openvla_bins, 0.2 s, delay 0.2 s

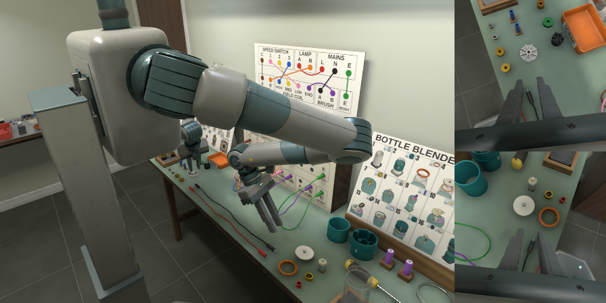R 159 245 963, 45 89 13, -64 42 -64, 27. L -153 73 1364, -5 59 80, 92 -29 27, 27. Camera 1592, -7 -89 -45

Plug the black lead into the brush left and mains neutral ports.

130 139 132 128 137 132 53 129 137 133 128 117 126 53
